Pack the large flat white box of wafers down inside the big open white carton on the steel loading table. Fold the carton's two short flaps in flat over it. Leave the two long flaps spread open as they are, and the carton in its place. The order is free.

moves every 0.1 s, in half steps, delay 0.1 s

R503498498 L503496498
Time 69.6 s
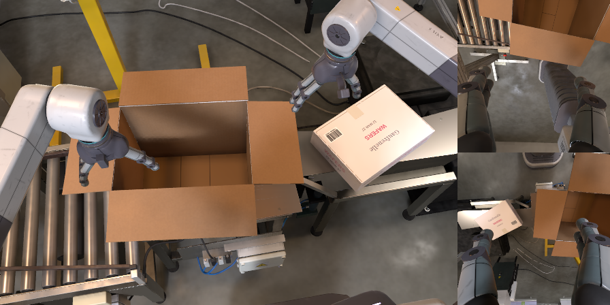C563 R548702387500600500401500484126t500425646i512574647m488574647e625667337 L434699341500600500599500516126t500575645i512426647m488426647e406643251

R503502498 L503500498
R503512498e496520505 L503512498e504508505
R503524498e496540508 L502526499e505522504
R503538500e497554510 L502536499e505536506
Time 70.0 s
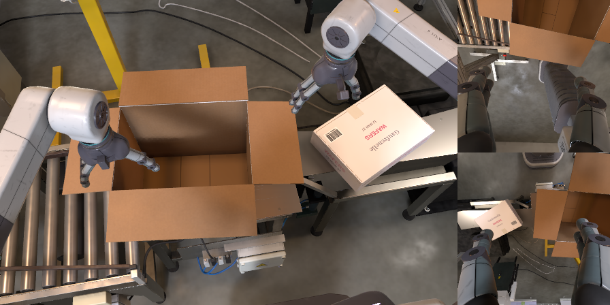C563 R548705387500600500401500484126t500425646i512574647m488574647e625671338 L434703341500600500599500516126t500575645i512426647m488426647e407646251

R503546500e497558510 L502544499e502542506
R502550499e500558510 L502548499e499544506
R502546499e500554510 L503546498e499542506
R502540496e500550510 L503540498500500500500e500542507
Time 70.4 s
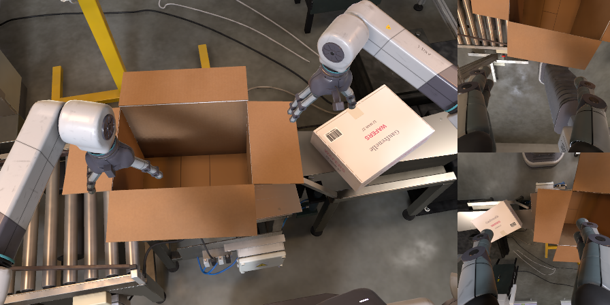C563 R548717388500600500401500484126t500425646i512574647m488574647e625684340 L433714342500600500599500516126t500575645i512426647m488426647e406655251

R502536496e498550511 L503536498e499542508
R503536498e498548511 L503536498e499542508
R503536498e498546511 L502534499e498540507
R503536498e498546511 L503534498e498540507
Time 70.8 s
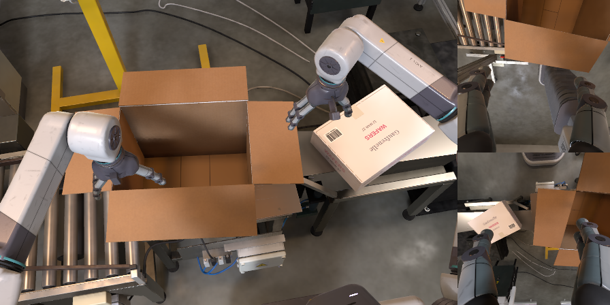C563 R548726387500600500401500484126t500425646i512574647m488574647e626694342 L433723342500600500599500516126t500575645i512426647m488426647e406665252

R503534498e498544511 L503534498e498540507
R503536498e498546511 L502536496e498542507
R503538498e498550514 L502538496e496544508
R503534498e498548514 L503532498e499542508
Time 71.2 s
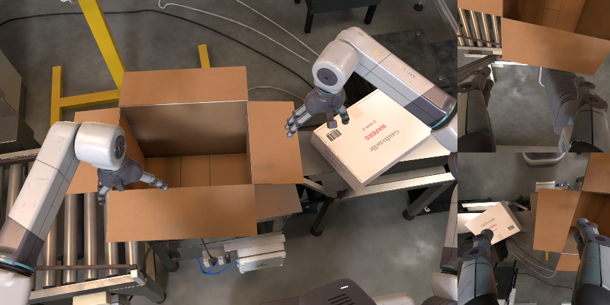C563 R548735388500600500401500484126t500425646i512574647m488574647e627705345 L433732342500600500599500516126t500575645i512426647m488426647e404674252

R502534496e498550514 L503534498e498544507
R502534496e498552517 L502534496e496548508
R502524496e497548515 L502524496e496544505
R502510496e496532511 L504510495e499528506
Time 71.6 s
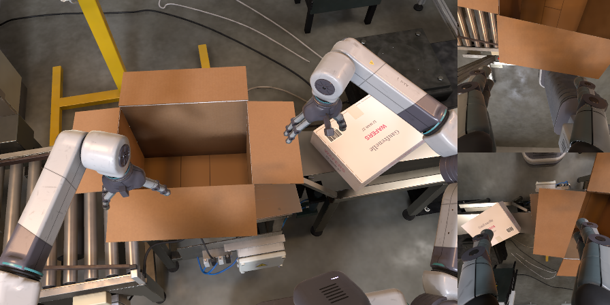C563 R548742387500600500401500484126t500425646i512574647m488574647e627715348 L433739342500600500599500516126t500575645i512426647m488426647e403685252

R504500495e496514505 Le502508503
L504494495
hold
hold
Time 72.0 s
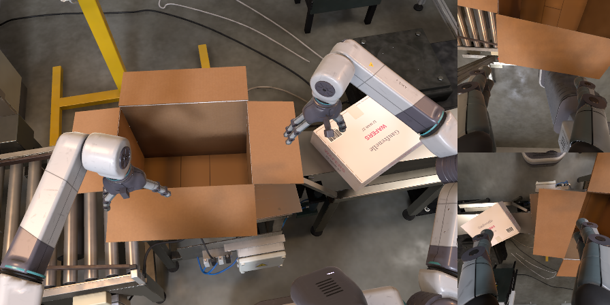C563 R548741387500600500401500484126t500425646i512574647m488574647e627717348 L434739341500600500599500516126t500575645i512426647m488426647e403686251

hold
R511512514504494502500e508496497
R523524530508486504500e521494491
R540536545512478506500
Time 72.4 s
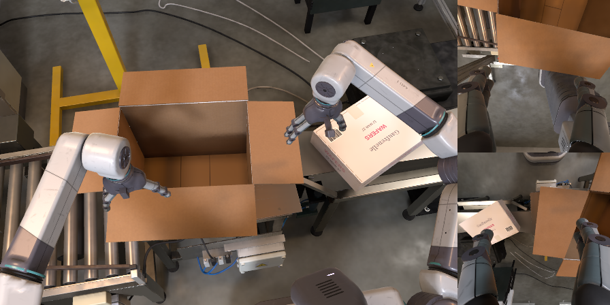C563 R550744390499600503402500479126t500425646i512574647m488574647e630716347 L433739341500600500599500516126t500575645i512426647m488426647e404685252

R549550558513472508500
R554556564516470508500
R555560569516470508500
R555560566517468509500
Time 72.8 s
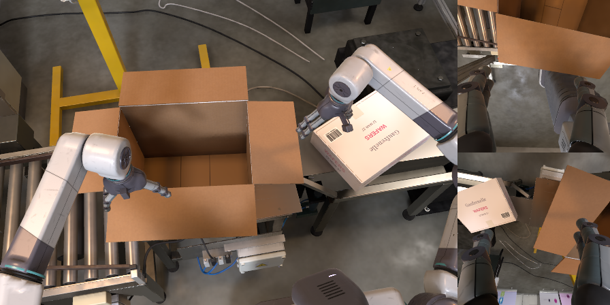C563 R561756404492599513409498458126t500425646i512574647m488574647e639723344 L434739341500600500599500516126t500575645i512426647m488426647e404685252

R557558562517468509500
R560558560519468508500
R562560558519468508500
R565560556518468511500
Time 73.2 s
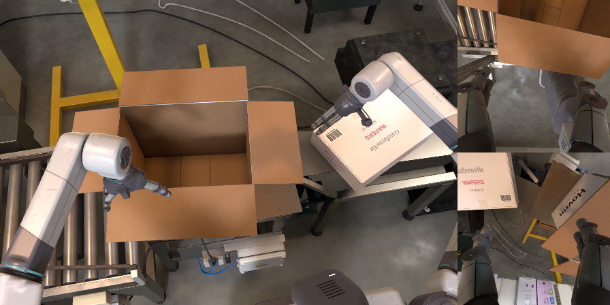C563 R574770418482596522422499437126t500425646i512574647m488574647e649731339 L434739341500600500599500516126t500575645i512426647m488426647e403685252

R564560552518470511500
R569562548520470510500
R571562544520468510500
R572562538520470510500
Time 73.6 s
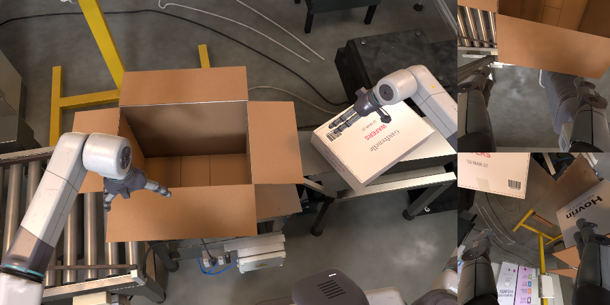C563 R588783429468590529439504421126t500425646i512574647m488574647e656740333 L434739341500600500599500516126t500575645i512426647m488426647e403685252

R573564533522470509500
R576566527523470510500
R579566521523472510500
R578564513524474509500
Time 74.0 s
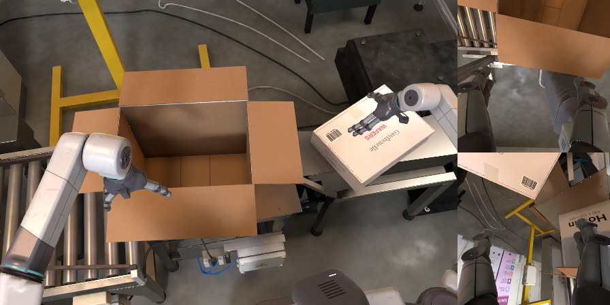C563 R604798436455583534457514411126t500425646i512574647m488574647e661748327 L434739341500600500599500516126t500575645i512426647m488426647e403685252

R580566507526474508500
R579568498528474507500
R578570491530476507500
R578570483532478506500
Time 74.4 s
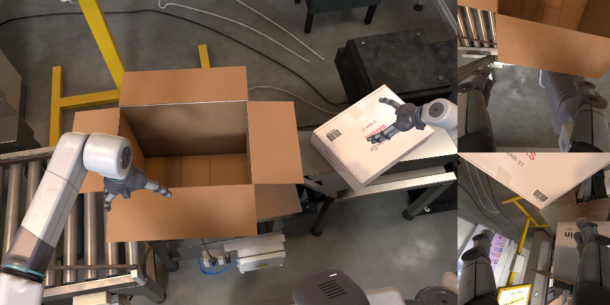C563 R621813436444572540473530408126t500425646i512574647m488574647e665758320 L434739341500600500599500516126t500575645i512426647m488426647e404685252

R575570476534482505500
R569570468535484503500
R563572460536486501500
R554570456537488499500
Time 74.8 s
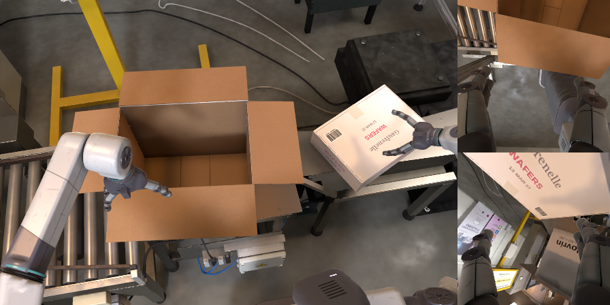C563 R636828430437560549483551416126t500425646i512574647m488574647e668767310 L434739341500600500599500516126t500575645i512426647m488426647e403685252

R545566453537492499500
R534564449537496499500
R524562446538498497500e502548443
R514560446538500494500e498552441
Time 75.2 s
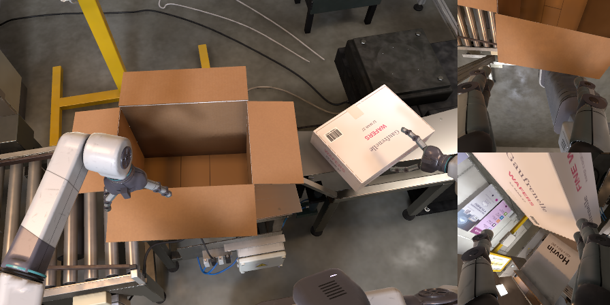C563 R644843420435546561488573433126t500425646i512574647m488574647e668777298 L434739341500600500599500516126t500575645i512426647m488426647e404685252

R508558448538504494500e485560441
R500556447538506494500
R492552450537508492500
R485552454537510492500
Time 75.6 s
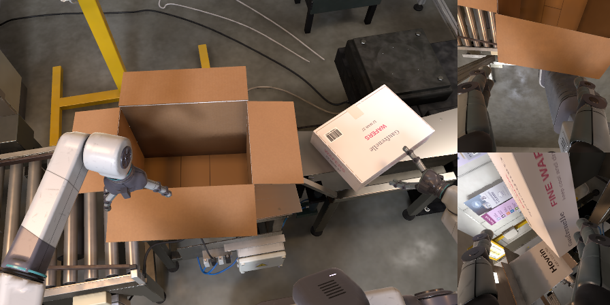C563 R645855409440531574490589455126t500425646i512574647m488574647e664790285 L434739341500600500599500516126t500575645i512426647m488426647e404686252

R479550456536512491500
R473546461533514490500
R469544466533514490500
R465540474533514490500
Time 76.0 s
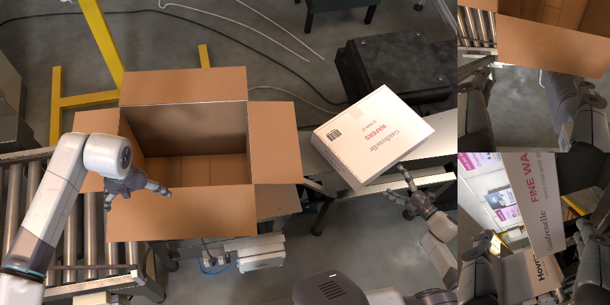C563 R640865401449514585494598480126t500425646i512574647m488574647e650805275 L434739341500600500599500516126t500575645i512426647m488426647e404685252

R463538481532514489500
R470526490526514491500
R479516499518510494500
R488506501509506498500
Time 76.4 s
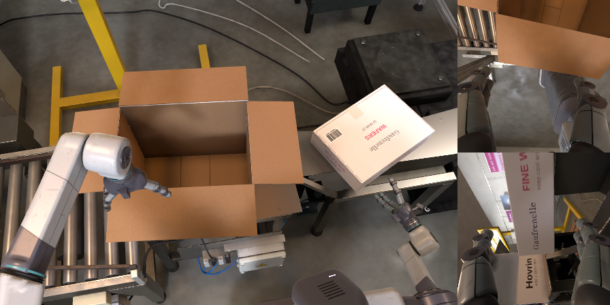C563 R634872399458501591500600499126t500425646i512574647m488574647e635813274 L434739341500600500599500516126t500575645i512426647m488426647e404686252

hold
R502498499500500500500
hold
hold
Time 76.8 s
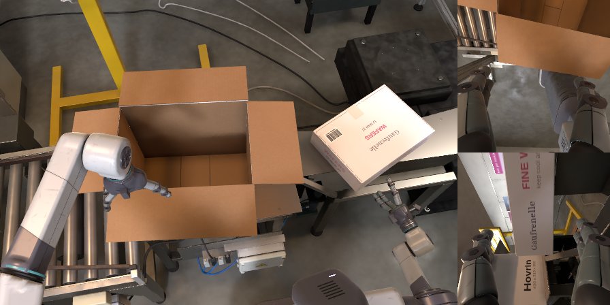C563 R634872399459500591500600500126t500425646i512574647m488574647e634814275 L434739341500600500599500516126t500575645i512426647m488426647e404686252

hold
hold
R499496498
R500494497
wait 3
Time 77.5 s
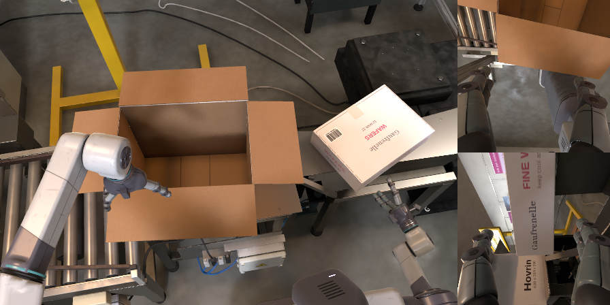C563 R634871399459500591500600500126t500425646i512574647m488574647e634813274 L434739341500600500599500516126t500575645i512426647m488426647e404686252

R494498512
R488498527
R482496539
R478496547
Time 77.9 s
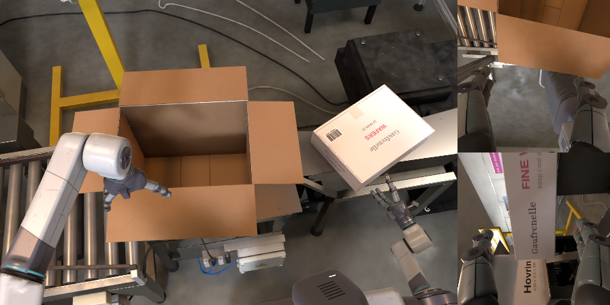C563 R631872405459500591500600500126t500425646i512574647m488574647e633814279 L434739341500600500599500516126t500575645i512426647m488426647e404686252

R478496550
R478498547
R482498539
R486496528
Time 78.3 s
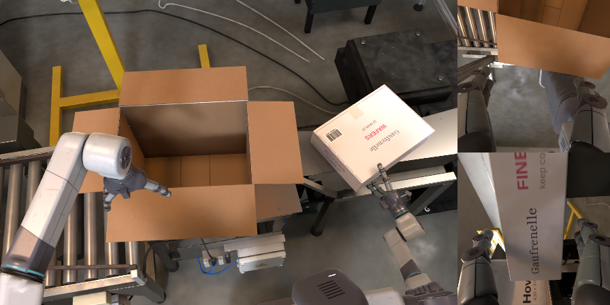C563 R627872415459500591500600500126t500425646i512574647m488574647e628813290 L434739341500600500599500516126t500575645i512426647m488426647e404686252

R494496515
hold
hold
hold
hold
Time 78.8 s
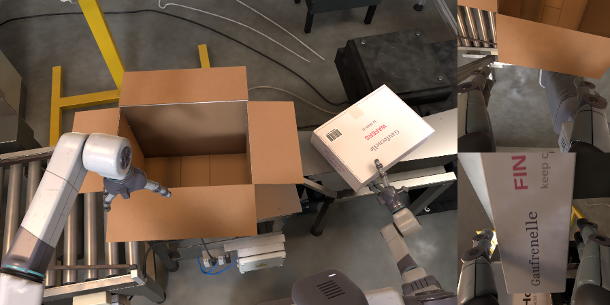C563 R626871417459500591500600500126t500425646i512574647m488574647e627813292 L434739341500600500599500516126t500575645i512426647m488426647e404686252

Rt500503500i500497500m500497500
Rt500508500i500492500m500492500
Rt500512500i500488500m500488500
Rt500511500i500489500m500489500
Rt500508500i500489500m500489500
Rt500506500i500489500m500489500
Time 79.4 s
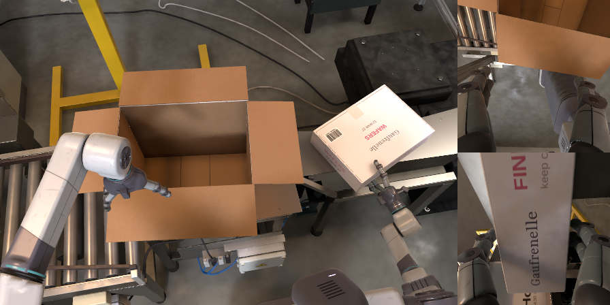C563 R626872417459500591500600500106t500438646i512561647m488561647e628813292 L434739341500600500599500516126t500575645i512426647m488426647e404686252

Rt500505500i500489500m500489500
Rt500506500i500489500m500489500
Rt500507500i500489500m500489500
Rt500508500i500502500m500502500
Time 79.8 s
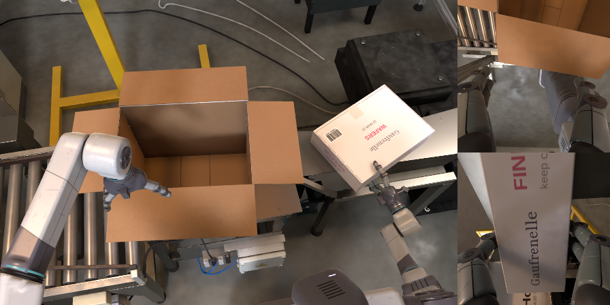C563 R626872417459500591500600500090t500444646i512550647m488550647e627813292 L434739341500600500599500516126t500575645i512426647m488426647e404686252

Rt500505501i500495500m500495500
Rt500515501i500486500m500486500
R498498497t500522500i500477499m500477499
R484498489500506500500t500522499
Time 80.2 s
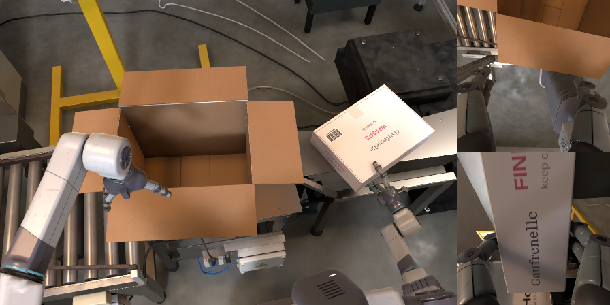C563 R626872417459500591500600500087t500446646i512550647m488550647e627813292 L434739341500600500599500516126t500575645i512426647m488426647e404686252

R467496480500512500500t500525498i500476498m500476498
R445496467500516500500
R433496455502520499500
R431496452503520500500
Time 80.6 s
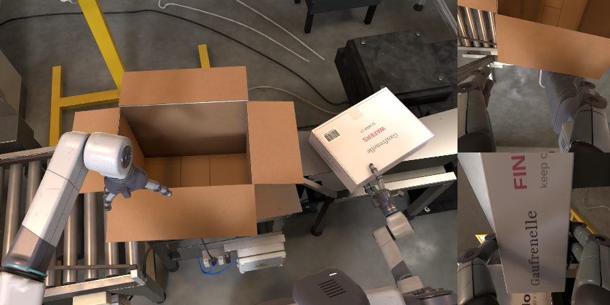C563 R618872413468501595500600499086t500447646i512549647m488549647e619818278 L434739341500600499599500516126t500575645i512426647m488426647e404686252

R435496454501520502500
R449496463500516500500e415512454
R464496472502510499500e429506473
R479496483e459502489
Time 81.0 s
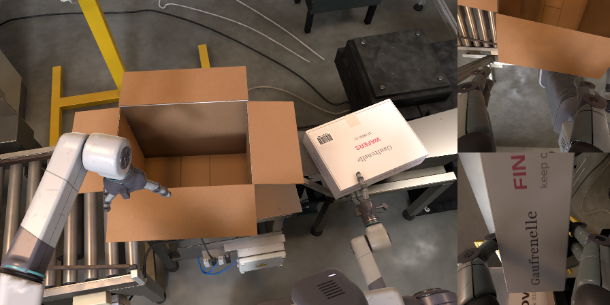C563 R607872405481501598500600499086t500447646i512549647m488549647e603821268 L434739341500600500599500516126t500575645i512426647m488426647e404686252

Re485500497
hold
hold
Rt500513500i500488500m500488500
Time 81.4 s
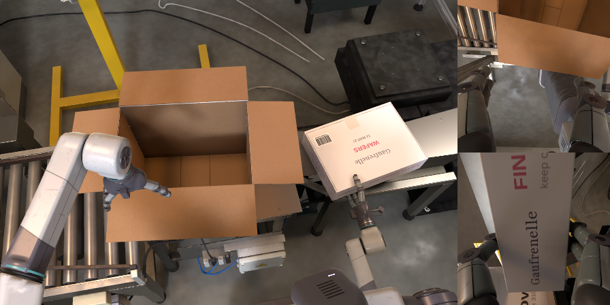C563 R605872404482501598500600499086t500447646i512550647m488549647e601821267 L434739341500600500599500516126t500575645i512426647m488426647e404686252

Rt500500499i500500501m500500501
Rt500499500i500501500m500501500
Rt500499500i500501500m500501500
Rt500498501i500501500m500501500
Rt500498500i500502500m500502500
Rt500493500i500508500m500508500
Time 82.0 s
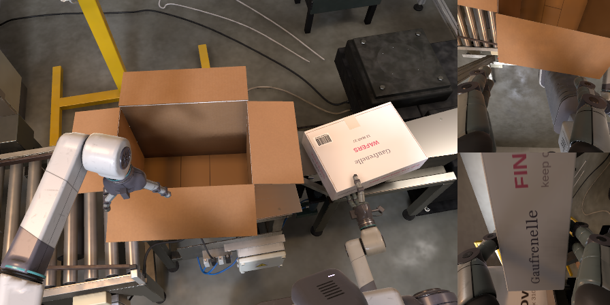C563 R605871404482500598501600500093t500443646i512553647m488553647e601821267 L434739341500600500599500516126t500575645i512426647m488426647e404686252

Rt500489499i500514499m500514499
Rt500485500i500514500m500514500
Rt500488500i500511500m500511500
Ri500509500m500509500
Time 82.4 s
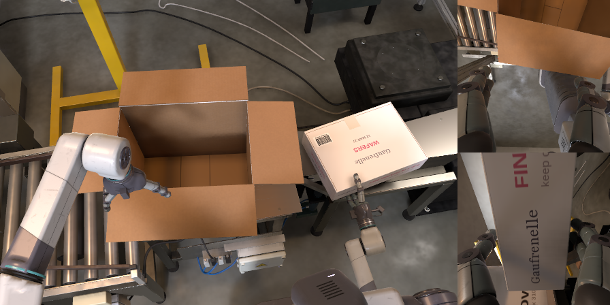C563 R605871404482500598500600500123t500429646i512568647m488568647e601821267 L434739341500600500599500516126t500575645i512426647m488426647e404686252

Rt500497500
Rt500498500
hold
R511498504
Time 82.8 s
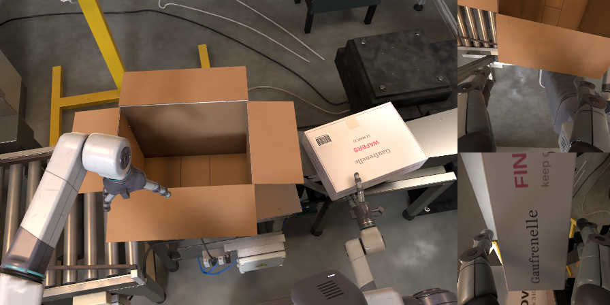C563 R605871404482500598500600500126t500425646i512574647m488574647e601821267 L434739341500600500599500516126t500575645i512426647m488426647e404686252

R527498509501496502500
R547498519501490502500
R567498529500486500500
R577496535500484500500
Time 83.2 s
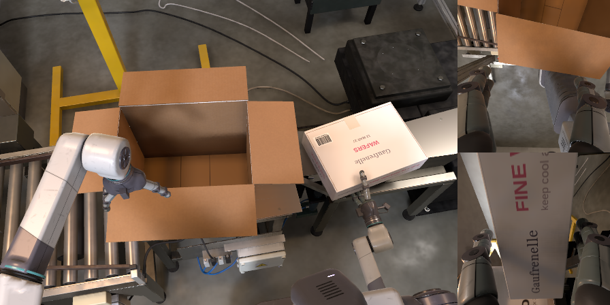C563 R614872408475500597500600500126t500425646i512574647m488574647e611820273 L434739341500600500599500516126t500575645i512426647m488426647e404686252

R575498536500484500500
R568498534500486500500
R551496524498490501500
R534496515
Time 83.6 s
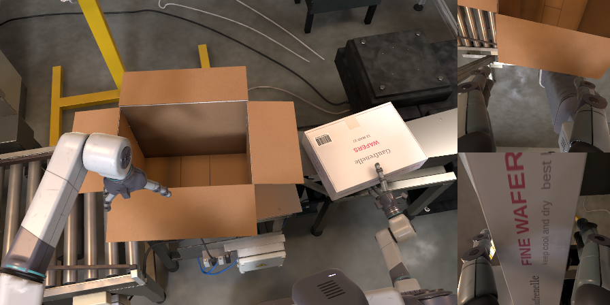C563 R628872415466500594500600500126t500425646i512574647m488574647e623816287 L434739341500600500599500516126t500575645i512426647m488426647e404686252

R514496505499498498500
hold
hold
hold
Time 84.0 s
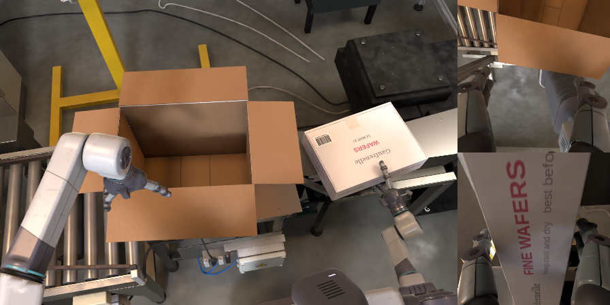C563 R630871415465500594500600500126t500425646i512574647m488574647e624815288 L434739341500600500599500516126t500575645i512426647m488426647e404686252

Rt500506500i500495500m500495500
Rt500511500i500489500m500489500
Rt500511500i500489500m500489500
Rt500510499i500490499m500490499
Rt500507499i500490499m500490499
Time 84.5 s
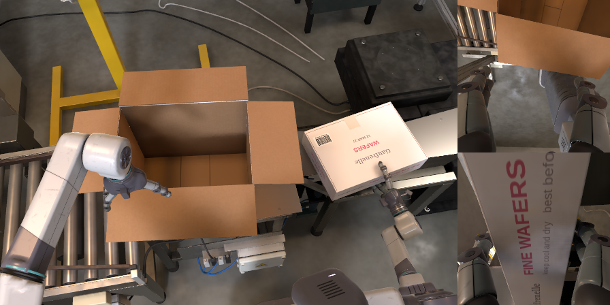C563 R630871415465500594500600500107t500437646i512561647m488561647e624815288 L434739341500600500599500516126t500575645i512426647m488426647e404686252

Rt500506500i500490500m500490500
Rt500505500i500489500m500489500
Rt500506500i500488500m500488500
Rt500508500i500495500m500495500
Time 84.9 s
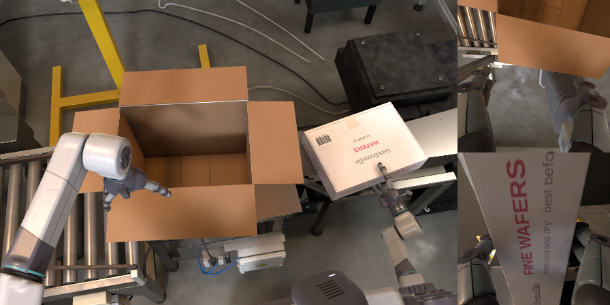C563 R630872415465501594500600499090t500444646i512551647m488550647e624815288 L434739341500600500599500516126t500575645i512426647m488426647e404686252

Rt500500501i500499500m500500499
Rt500507501i500493500m500493500
Rt500516501i500484500m500484500
Rt500524499i500479499m500478499
Ri500479499
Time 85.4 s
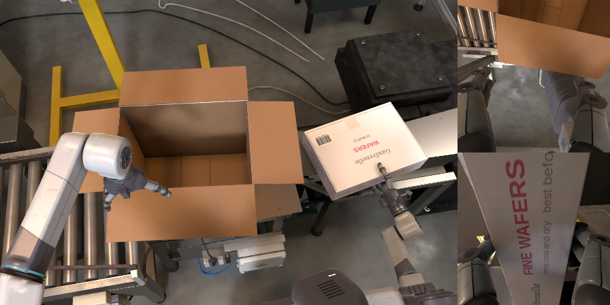C563 R630872415465501594500600499086t500447646i512550647m488550646e624815288 L434739341500600500599500516126t500575645i512426647m488426647e404686252

Rt500526498i500476498m500476498
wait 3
R487494492500506500500
R470488487497514500500
R448476482493520498500
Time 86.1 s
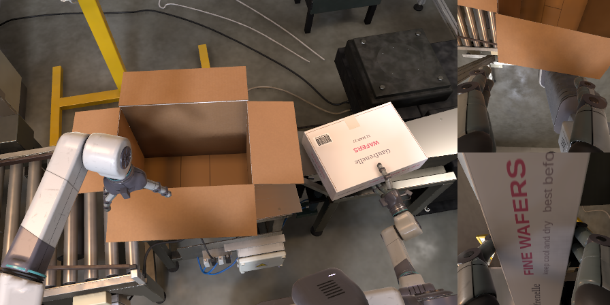C563 R629872415468501595500600499086t500447646i512550647m488550646e622817283 L434739341500600499599500516126t500575645i512426647m488426647e404686252

R437458480488526497500
R438442484482528496500
R444428492476526495500
R449422499472524496500
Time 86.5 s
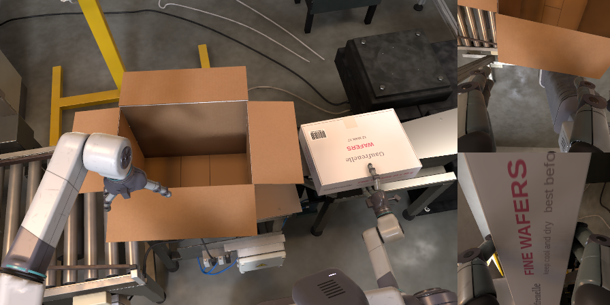C563 R616864412486513598501599487086t500448646i512550647m488550646e608821266 L434739341500600499599500516126t500575645i512426647m488426647e404686252

R456424506470522497500
R462426509472520499500
R467424515470518500500
R473422521468516501500e530498553
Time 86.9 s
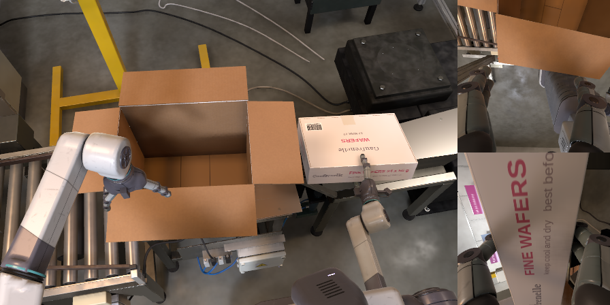C563 R608850413503537593499593463086t500448646i512550647m488551646e608821266 L434739341500600499599500516126t500575645i512426647m488426647e404686252

R482426526467510503500e525496572
R490428530466506505500e524492587
R497432532466502505500e536482601
R502436536465500507500e544472610
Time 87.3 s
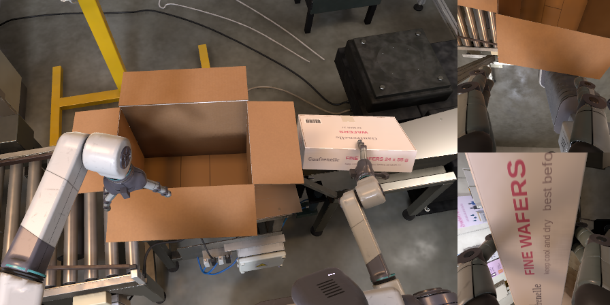C563 R604837420507560580495580441086t500448646i512550647m488551646e615819283 L434739341500600499599500516126t500575645i512426647m488426647e404686252

R505438536463498508500e532464611
R507446535466494511500e533456606
R508452537469492516500e528450597
R511460537470490520500
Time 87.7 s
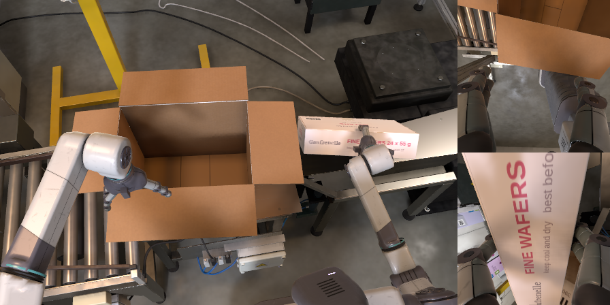C563 R605827428501579561493561421086t500448646i512550647m488551646e623809306 L434739341500600499599500516126t500575645i512426647m488426647e404686252

R508464537473490523500
R508470537472490526500
R506474538472492526500
R507476540471494525500
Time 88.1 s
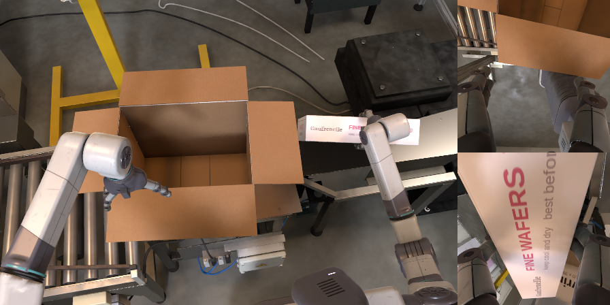C563 R606821437483589543492542410086t500447646i512550647m488550647e622798323 L434739341500600499599500516126t500575645i512426647m488426647e403686252

R507474542471496525500
R503458543476500521500
R498440544483504518500
R492426536497508512500
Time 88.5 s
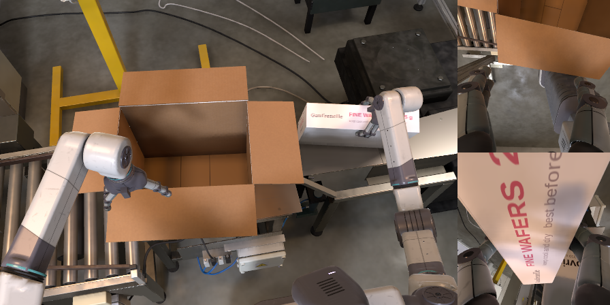C563 R607817446468592524490521403086t500447646i512550646m488550647e618781339 L434739342500600499599500516126t500575645i512426647m488426647e403686251

R491424522508508507500
R495450506
R500474500506502501500
hold
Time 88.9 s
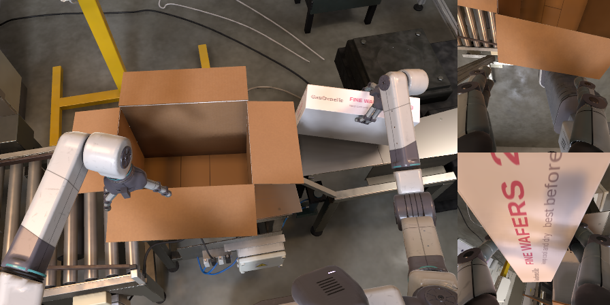C563 R605807451465590525485521403086t500447646i512550646m488550647e617777342 L434739341500600500599500516126t500575645i512426647m488426647e403686251

hold
R500484497504500499500
hold
R498472497507502502500 L492500499503502498500t500495500i500505500m500505500
